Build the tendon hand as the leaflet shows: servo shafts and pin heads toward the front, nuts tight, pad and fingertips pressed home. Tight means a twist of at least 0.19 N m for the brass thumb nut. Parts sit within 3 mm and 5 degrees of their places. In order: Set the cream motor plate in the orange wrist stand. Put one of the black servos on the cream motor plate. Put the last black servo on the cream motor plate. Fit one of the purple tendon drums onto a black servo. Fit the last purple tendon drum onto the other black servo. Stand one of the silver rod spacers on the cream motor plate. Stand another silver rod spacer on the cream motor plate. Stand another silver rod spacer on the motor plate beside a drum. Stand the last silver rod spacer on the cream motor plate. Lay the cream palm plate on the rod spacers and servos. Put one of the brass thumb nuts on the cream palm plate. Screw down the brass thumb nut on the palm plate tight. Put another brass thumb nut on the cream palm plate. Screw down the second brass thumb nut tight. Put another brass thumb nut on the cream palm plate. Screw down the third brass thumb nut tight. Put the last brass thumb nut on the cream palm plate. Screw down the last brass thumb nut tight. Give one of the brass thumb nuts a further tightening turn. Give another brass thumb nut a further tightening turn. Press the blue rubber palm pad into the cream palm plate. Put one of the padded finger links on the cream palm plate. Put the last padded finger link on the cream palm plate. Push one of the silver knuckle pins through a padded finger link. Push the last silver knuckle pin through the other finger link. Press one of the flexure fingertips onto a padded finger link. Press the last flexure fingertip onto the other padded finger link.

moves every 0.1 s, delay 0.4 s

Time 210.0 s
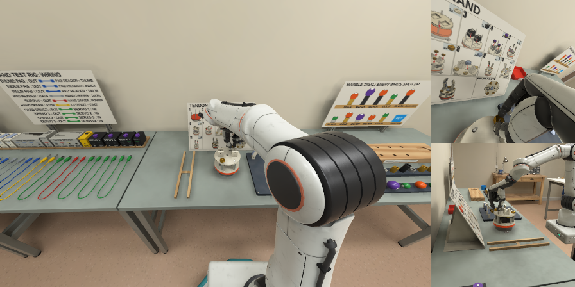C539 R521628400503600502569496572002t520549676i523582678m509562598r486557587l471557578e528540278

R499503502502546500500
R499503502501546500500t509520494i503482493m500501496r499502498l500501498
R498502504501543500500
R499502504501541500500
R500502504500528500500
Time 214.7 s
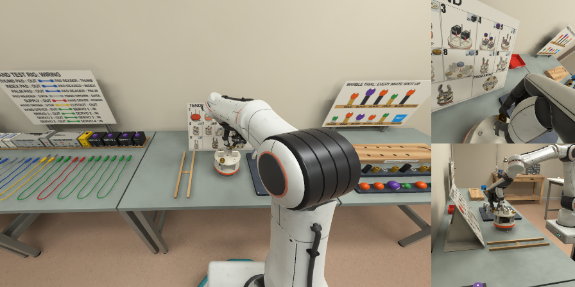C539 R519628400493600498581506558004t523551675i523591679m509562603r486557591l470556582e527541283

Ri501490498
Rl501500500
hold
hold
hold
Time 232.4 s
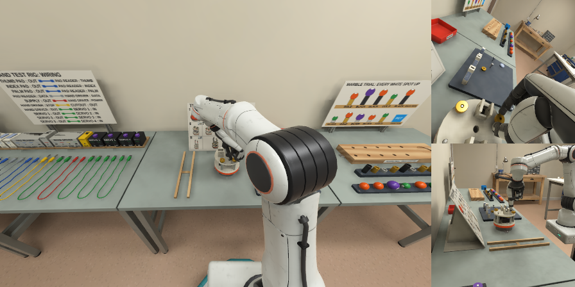C539 R520627377502600500598498478007t522547676i522587679m510564589r486561580l469559572e523543287

Rt500499500i500501500
R500500499t500498500i500501500
Rt500497500i500501500
Rt500496500i500503499
Ri500503499
hold
Rt500499500m500498504r500497504l501498503
Ri500499500m500497506r500496505l501496505
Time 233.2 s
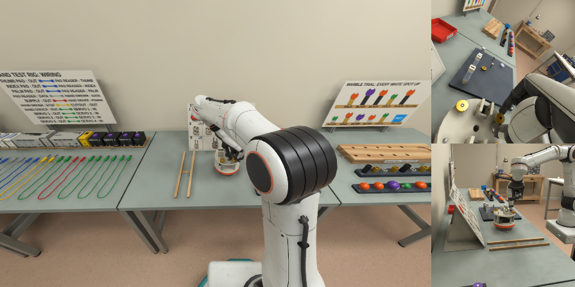C539 R520627377502600500598498478012t522544676i522591679m510564589r486561580l469559572e523543287

Rm499499511r500498509l500499506
Rt499499500i499499500m499500508r500499506l500499504
Rm500500506
Rm500500503r500500503l501500502
R501499500t500502500i500497500m500501505r500500505l501499505
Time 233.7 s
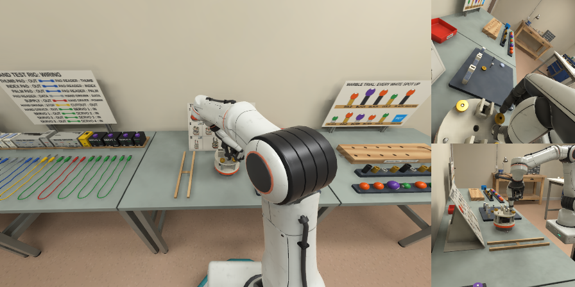C539 R519627377502600500598498478015t522542676i522593678m510562593r486558583l469557575e523543287

R504499504501500501500t500504500i500495500
R505498507i500495500
R500498505t500501500i500497499
R494498499501500500500t500508498i501491497m500500497r500500498l500501498
R495499492t500499500i500499500m500499500r499500500l500500501
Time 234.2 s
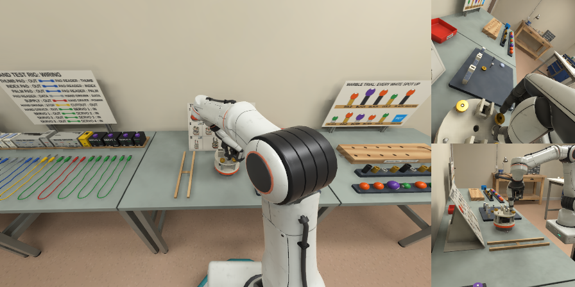C539 R520627378502600501598498478014t521542676i521592678m509562604r486557593l470555583e523543287

R497500488t500506499i501490498m500499498r500500498l501501499
R492500487t501510497i502483495m500500495r500500496l501501497
R490499489t501516495i503478493m500500495
R500499493t501506498i503484495m500500495r500500496l501501496
R513499499t500498501m500500496r500500496l501501497
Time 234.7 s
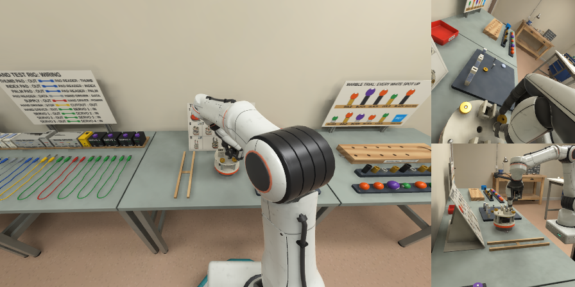C539 R519627379502600502598499478007t522548675i522590678m509562604r486557593l469555583e523543287

R513499508i501490497m500500496r500501496l501501497
R509499513t503504499i501493498m500500496r500501496l500501497
R509501515t507506498i501496499m500500496r500501496l500501497
R510503513t511505499i500498500m500500496r500501496l500501497
R499504508t509503500i500501501m500501497
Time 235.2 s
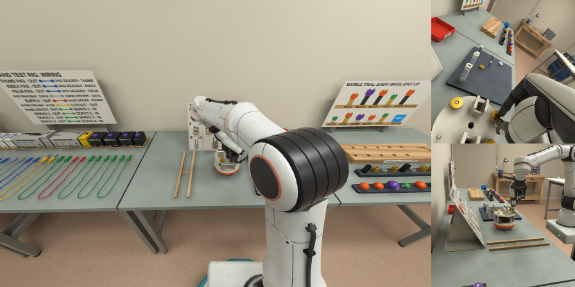C539 R520627375501600502597500478000t518550675i523581676m509562597r486557587l470557578e525542284

R486505501i499503501m500501500r499502500l500499500
R486502493t499498502i499507502m499499509r500498509l501498507
R492501487i499502501r500498508l501498507
R492501485t499497501r500499506l500499505
R492500487i500494499m500500503r500500503l500499502
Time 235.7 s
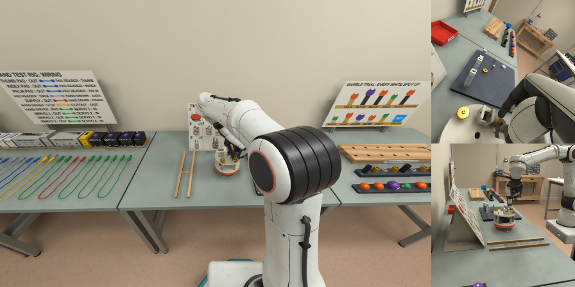C539 R521627380501600502598500478003t523549675i523583677m510563592r486559582l470559574e523544288

R504499492i500491498m500500503r500500503l500500503
R517499497i501490497m500500503r500500503
R516499505i500492498m500500503r500500502l500500502
R508499510i500499499m500501503
R508499512t503503500i500502501
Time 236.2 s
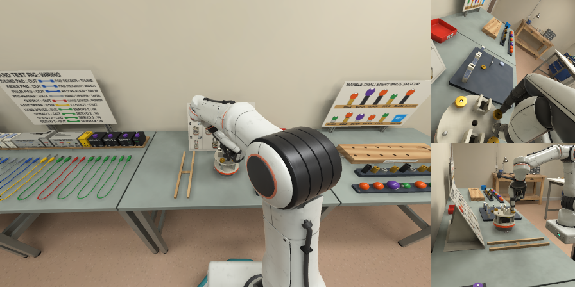C539 R517627375501600502598499478011t521546677i521594680m509561601r486557590l470556581e523542285

R508499509t504505500l501500501
R497499505t505508499
R484499501t504511498
R485500494t502508498
R493501488t500501499
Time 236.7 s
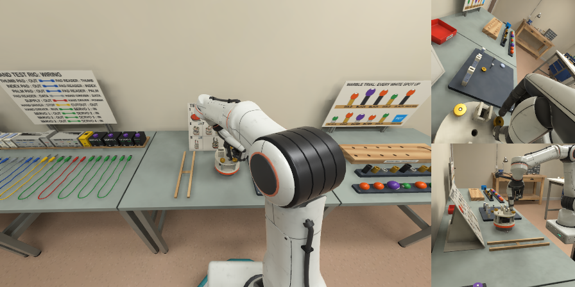C539 R523627378501600502598500478014t519539678i522586678m509562606r486557593l469556584e525543286

R493501486t499498500i500494498
R492500489t498497501i500492498
R504500494i500490498
R516499499i501489497
R515498506i501491498
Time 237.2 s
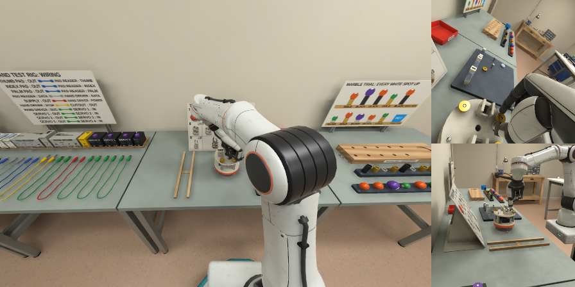C539 R518627378502600502598499478007t523549676i522593680m509562606r486557593l470556585e523543286

R508498511
R508499512i499501500
R509500510t504505499i499502500
R497501504
R484501499t503508498i499503501
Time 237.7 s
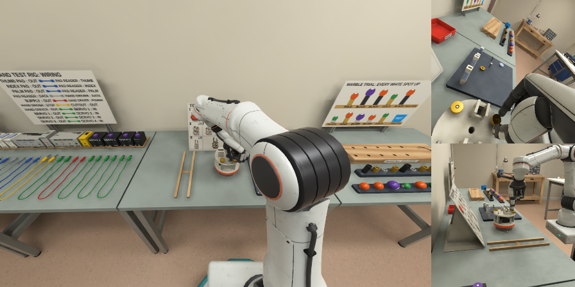C539 R521627376501600502598500478009t519543677i522584677m509562606r486557593l470556585e524542284

R486501493t502506498
R494501488t500501500i500499500
R493501485t499498501
R491499487i501494499
R503499492i501491498
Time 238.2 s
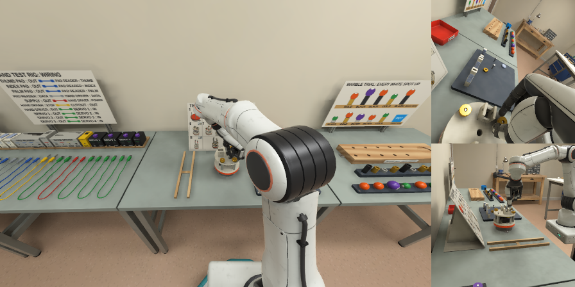C539 R519627380502600502598499478008t522547676i521591679m509562606r486557593l470556585e523544287

R518499498i501489498
R518499505i501492498
R508499509i500498499
R503500507i499503500
Rt504506498
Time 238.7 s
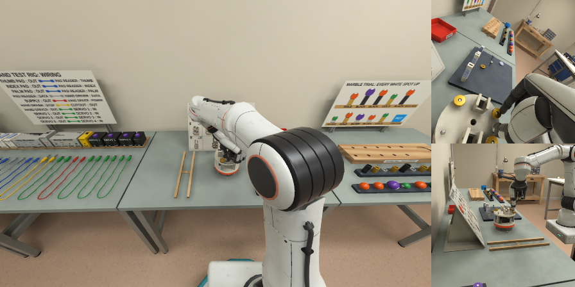C539 R519627375502600502598499478008t522546677i522588678m509562606r486557593l470556585e525542283

Rt504508498i499504501
Rt505509498i500502501
Rt505510498
R503499500t505511498
hold
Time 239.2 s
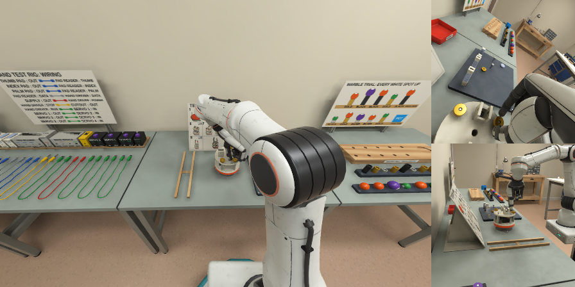C539 R522627377501600502598500478012t519541678i522585677m509562606r486557593l470556585e525543285

R505500501t504512497
R510500504t503513497
R508500505t503514497
R494500502t501516496
R485500496t499515496
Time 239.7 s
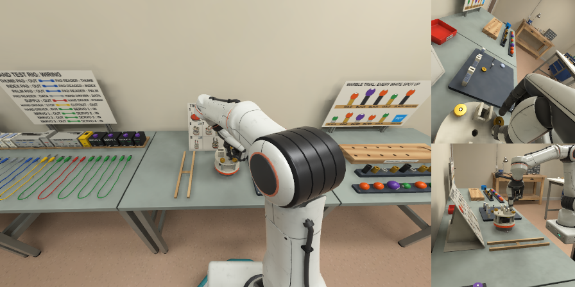C539 R522627378501600502598500478012t521541677i522587678m509562606r486557593l470556585e525543285

R488499490t497510497
R493499487t495504499
R492499487t494502500
R496501489t493501500i500493498
R509501495t496498500i500491497
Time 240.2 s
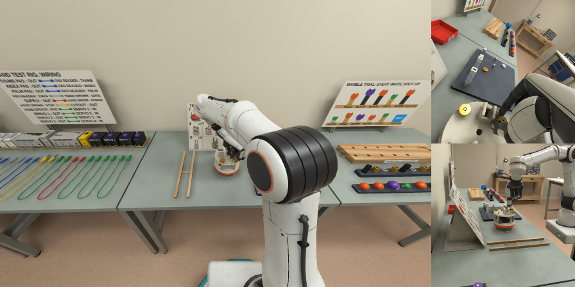C539 R520627379501600502598499478002t527553675i522588679m509562606r486557593l470556585e523543287

R516500502t499493502i500491498
R511499507t501493502i500495499
R507500510t505498501i500501501
R509500511t507501500i500503501
R506499508t508504499
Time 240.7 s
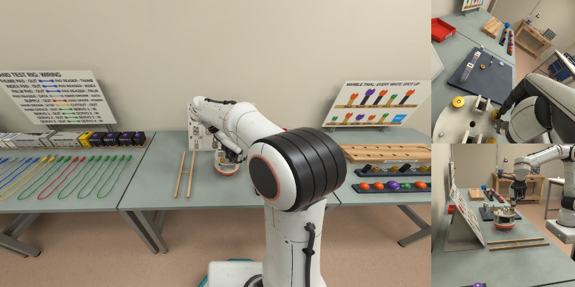C539 R519627375501600502598499478001t519553675i522588678m509562606r486557593l470556585e524542284

R492499503t506508498
R484499497t503508498
R488500491t499504500
R494500487t498500501
R492500487t497499500i499494498
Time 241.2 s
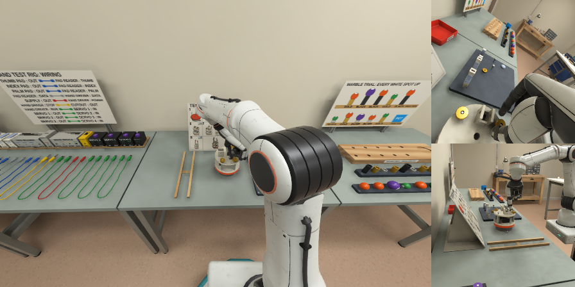C539 R522627380501600502598500478011t523542677i522586678m509562606r486557593l470556585e524543287

R496500490i500493498
R510501494t499499500i500490497
R517500500i501491498
R513499508
R507500512i500502501
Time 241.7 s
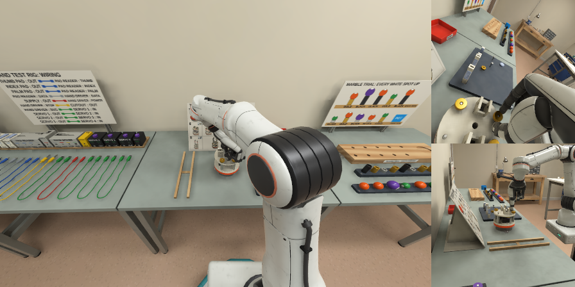C539 R517627375501600502598499478010t522547677i521593679m509562606r486557593l470556585e523542284

R509501512t503505499
R506500509t505507499
R493499503t505510498
R486498496t503510498i499501500
R490499489
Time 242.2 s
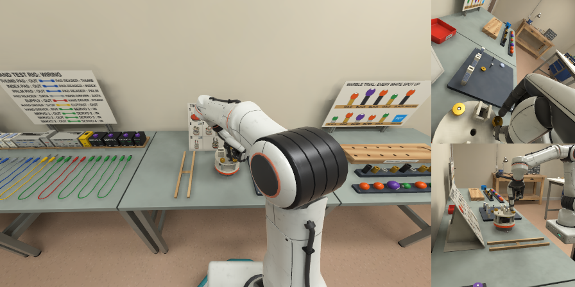C539 R522627377501600502598500478011t518540678i522584677m509562606r486557593l470556585e525543285

R495500486t499499500
R492500488t498497501
R496500491i501495499
R509500495i501494498
R517499501i501494499
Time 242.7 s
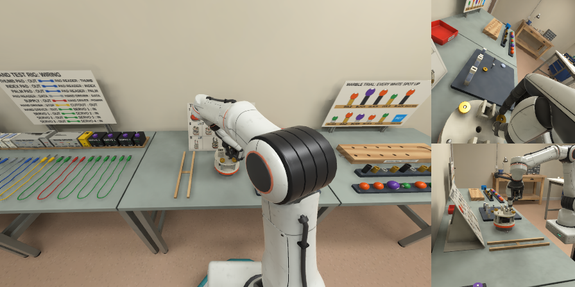C539 R519627377502600502598499478007t524548676i521591679m509562606r486557593l470556585e523543285

R512499507
R507500512t501503499i499501500
R509500513t504506499
R505499510t505508498
R492499505t505511498
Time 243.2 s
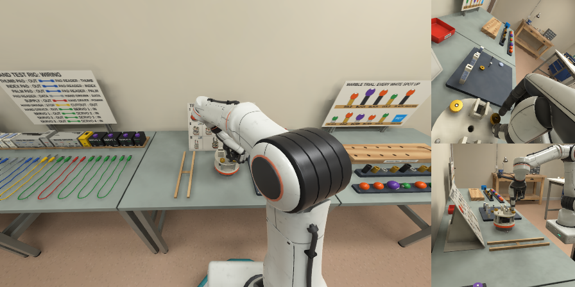C539 R521627375501600502598500478011t519542678i522586678m509562606r486557593l470556585e525542284

R485499499t503511498
R490499491t501505499
R495499487t499499500i500499500
R492499486t498496501
R496499490t498496501i501495500
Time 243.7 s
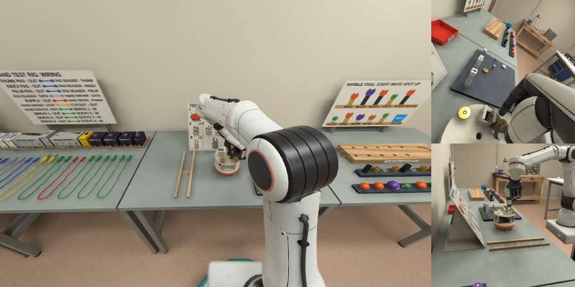C539 R521627380501600502598500478008t522545677i522586678m509562606r486557593l470556585e524544288

R510499494i501492499
R517499501t500499500i501491498
R512498508i500496499
R506498510t502504499i500501500
Rt504507499
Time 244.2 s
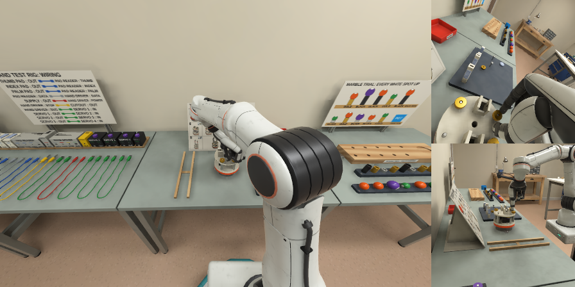C539 R518627376501600502598499478010t521546677i521593679m509562606r486557593l470556585e523542285

Ri500502500
R502500500t503509498
Rt503510498
Rt503510498
Rt503511498
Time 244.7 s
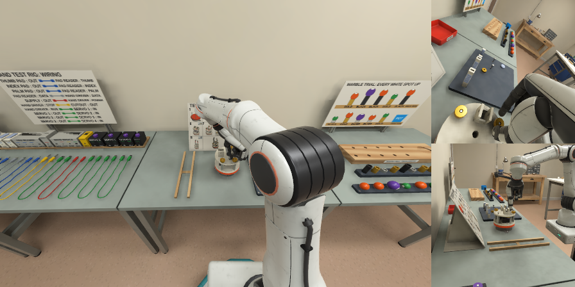C539 R522626378501600502598500478012t520540678i522586678m509562606r486557593l470556585e525543286

hold
R507500502t502512497
R508500505
R497500503t500512497
R484500498
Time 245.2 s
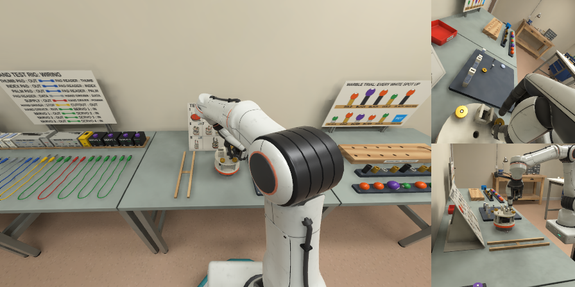C539 R522626378501600502598500478011t522542677i522586678m509562606r486557593l470556585e525543286

R485500492t497504499
R494501488t497499500
R494502487t498493502
R492502488t498492502i499496499
R503502492t499493502
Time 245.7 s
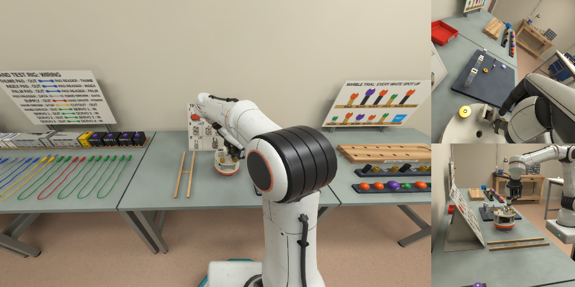C539 R519626380501600502598499478000t524554675i522588678m509562606r486557593l470556585e523543287

R516502497i500492499
R516500505i500494499
R508499510t501501500i500499500
R508501512i500502500
R510501510t505506498
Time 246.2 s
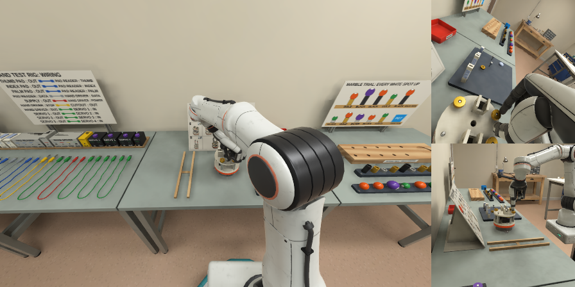C539 R519627375502600502598499478008t521546677i522588678m509562606r486557593l470556585e524542284

R499500505t505509498
R485499500t504511497
R485499493t502509498
R493500488t499501500
R494500487t498498501i500496499
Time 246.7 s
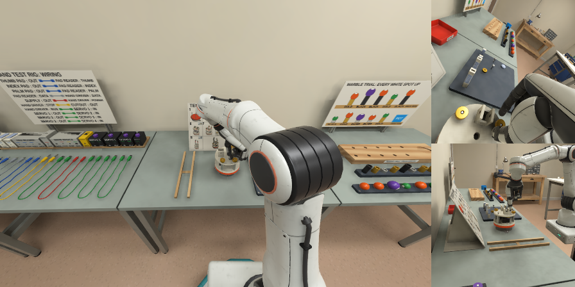C539 R523627380501600502598500478014t521539678i522586678m509562606r486557593l470556585e524543287

R493499489t498496501
R504500492i500493499
R517500496i500491498
R516499504i500493498
R509499511i500499500
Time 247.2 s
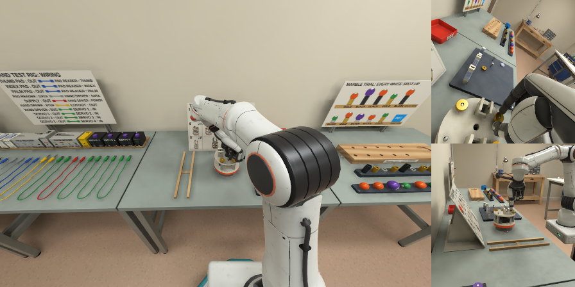C539 R518627376501600502598499478009t522548676i522593679m509562606r486557593l470556585e523543285

R508500513t502506499i499502500
R509499511t504508499i499503501
R498500505t505511498
R486500500t504513498
R486500493t502510498
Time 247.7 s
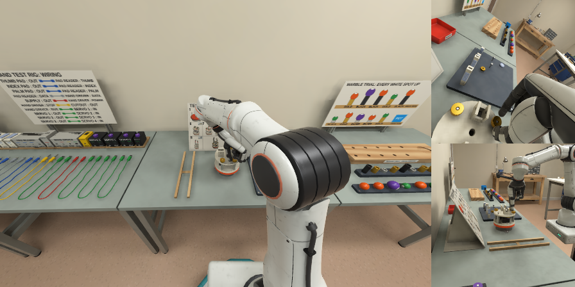C539 R522627377501600502598500478012t518540677i522584677m509562606r486557593l470556585e525542285

R492499489t500502500
R493500487t498497501
R492500489t498496501i501495499
R503500493i501493498
R515500498i501491498
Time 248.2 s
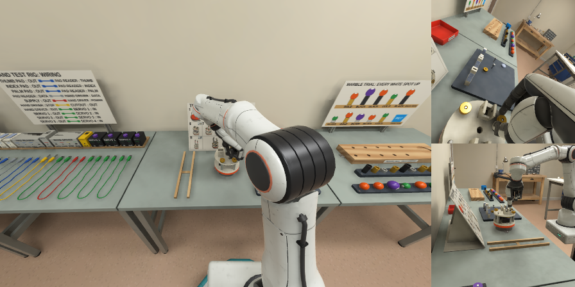C539 R519627379502600502598499478005t523550676i521590679m509562606r486557593l470556585e523543287

R515499505i501493498
R508498510i500499500
R508498511i500502500
R509498509t504506499
R498498505t504508498i500502500
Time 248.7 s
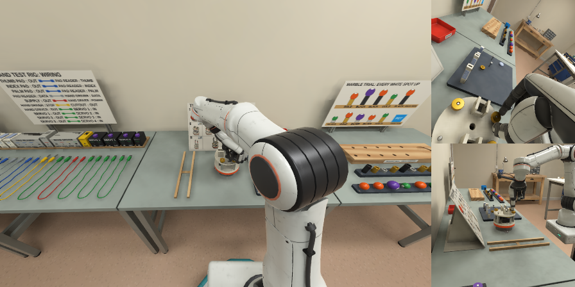C539 R520627375501600502598499478008t521545677i522586678m509562606r486557593l470556585e524542284

R485499501t503510498
R485499494t501507498
R493500489t499500500
R494501487t499498501i499497500
R493501489t499497501
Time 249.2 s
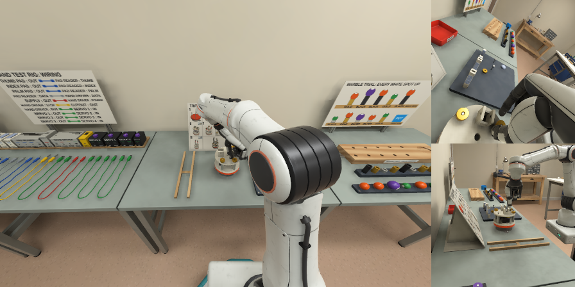C539 R522627380501600502598500478010t522543677i522586677m509562606r486557593l470556585e524543287

R500502492i500494499
R509502494i501492499
R510501496i501493499
Ri500496499
Ri500501500
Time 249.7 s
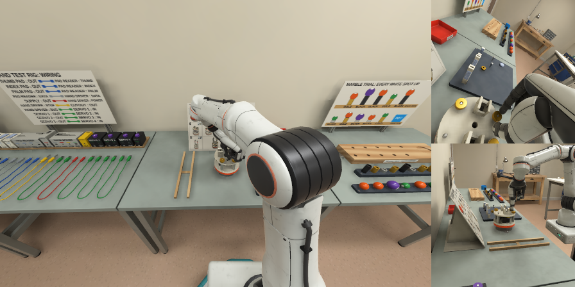C539 R517626376502600502598499478009t522547677i521592679m509562606r486557593l470556585e523543285

Ri500503500
R501500499500501500500
R501501499501508502500
R502502500501515504500
R505502504502518505500
